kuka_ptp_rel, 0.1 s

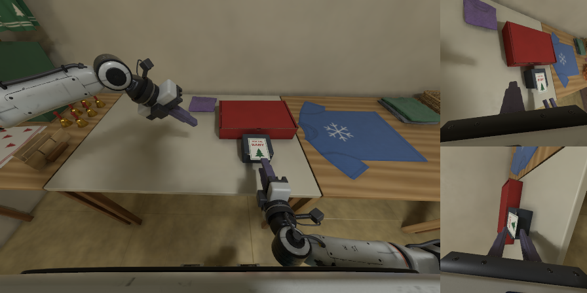R joints 22 44 -80 133 -44 -87 -4, 429 -155 99, 95 -4 -31, -31 1 -95, 34. L joints 86 47 -84 100 92 -56 55, 552 95 199, 31 -52 -80, -3 -85 53, 0. Torso joints 339. Base. Head 0 50. Camera 147 0 544, 64 0 -77, 0 -100 0

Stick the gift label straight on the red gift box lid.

R: PTP_REL {A1 -0.10, A2 0.17, A3 -0.16, A4 -0.65, A5 -0.69, A6 0.71, A7 0.67}
